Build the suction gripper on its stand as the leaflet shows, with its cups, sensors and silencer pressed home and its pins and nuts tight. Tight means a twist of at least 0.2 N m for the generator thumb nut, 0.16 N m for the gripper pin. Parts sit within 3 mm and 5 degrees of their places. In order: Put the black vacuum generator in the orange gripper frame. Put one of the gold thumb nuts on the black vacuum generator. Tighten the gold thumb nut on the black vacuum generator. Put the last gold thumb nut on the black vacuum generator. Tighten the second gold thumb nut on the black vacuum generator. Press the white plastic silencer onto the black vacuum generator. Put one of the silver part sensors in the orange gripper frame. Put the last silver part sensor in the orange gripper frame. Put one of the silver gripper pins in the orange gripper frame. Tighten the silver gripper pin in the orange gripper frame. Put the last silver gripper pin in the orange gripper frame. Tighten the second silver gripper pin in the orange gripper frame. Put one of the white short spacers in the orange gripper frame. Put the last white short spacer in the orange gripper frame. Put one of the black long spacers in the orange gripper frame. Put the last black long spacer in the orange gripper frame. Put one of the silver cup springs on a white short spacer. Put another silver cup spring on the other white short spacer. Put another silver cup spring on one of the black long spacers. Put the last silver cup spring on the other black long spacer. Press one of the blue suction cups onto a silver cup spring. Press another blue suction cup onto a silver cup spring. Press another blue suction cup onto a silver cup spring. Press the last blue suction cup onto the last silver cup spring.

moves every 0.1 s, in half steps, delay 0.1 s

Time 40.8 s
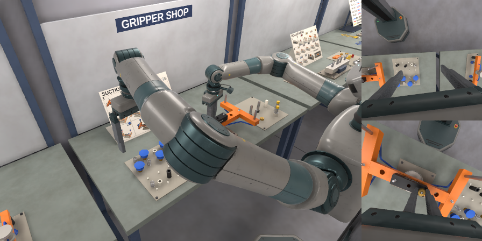C536 R540690507500600500441500419025e623622529 L469631401500600500428500431128e513571327

R504498501500546500500
R504498501500590500500
R504498501502620500500
R504498501502632500500e497486495
R504498501500636500500e497482493
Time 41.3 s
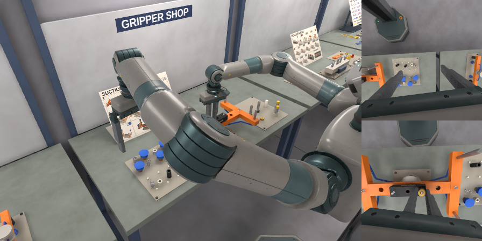C536 R540690507500600500408500461025e623621529 L469631401500600500428500431128e513571327

R504498501500636500500
R504496501500636500500
R504496501500634500500
R504496501500634500500
R504496501500634500500
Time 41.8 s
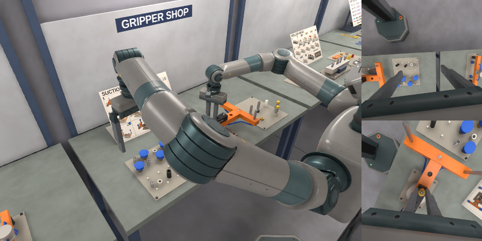C536 R540690507500600500420500560025e623617528 L469631401500600500428500431128e513572327

R504496501500636500500e493480493
R504496501500636500500e494478491
R504496501500636500500e494478491
R504496503500634500500e494480491
R504496503500634500500
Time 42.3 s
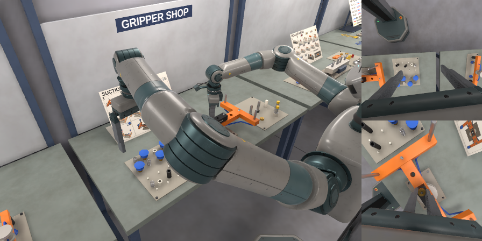C536 R540690507500600500522500598025e623612527 L469631401500600500428500431128e513571327

R504496501500634500500
R502498500500636500500
R502498500500636500500
R502498502500636500500e490476486
R502498502500634500500e491474484
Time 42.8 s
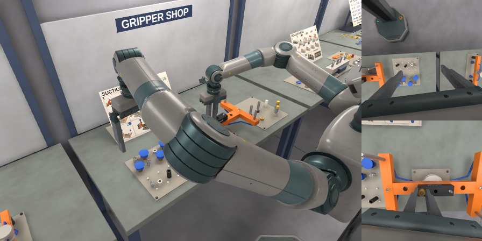C536 R540690507500600500595500530025e623607525 L469631401500600500428500431128e513571327

R502498502500634500500
R504498503500636500500
R502498502500636498500
R502498502500628498500
R502498502502588498500
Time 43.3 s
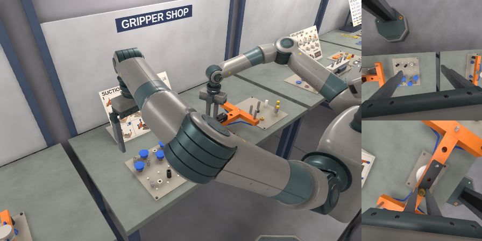C536 R540691507500600499581500441025e622602522 L469631401500600500428500431128e513571327

R502498502502544500500
hold
hold
hold
R502498502500454502514
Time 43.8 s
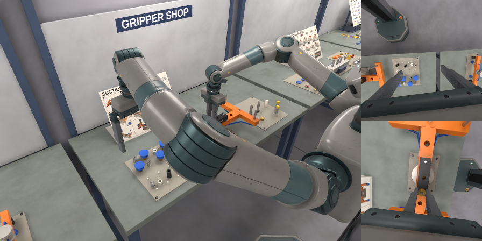C536 R540691507501600500560500420025e621599521 L469631401500600500428500431128e513571327

R504498503500406502510
R504500501500374500500
R504500499500366500500
R504498499502366500500e498526510
R504498501500366502500e500524510
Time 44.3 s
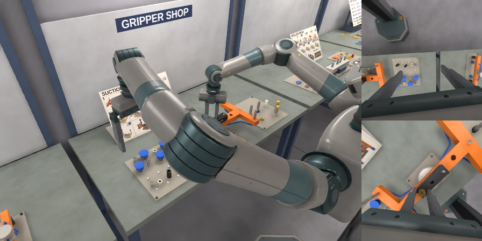C536 R540691507500600500599500483035e622604523 L469631401500600500428500431128e513571327

R502498498500366502500
R502498500500366500500
R502498498500364500500
R502498500500364500500
R504498499500364500500
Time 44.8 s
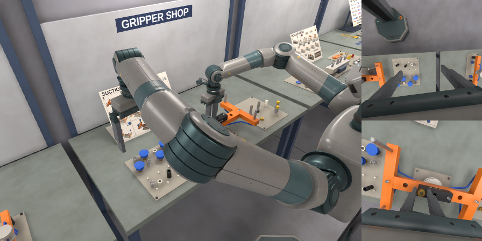C536 R540690507500600500556500583035e623610526 L469631401500600500428500431128e513571327

R504498501500366502500
R504498499500366502500
R502498500500366500500e497520504
R502498500500366500500e494516501
R502496500500366500500
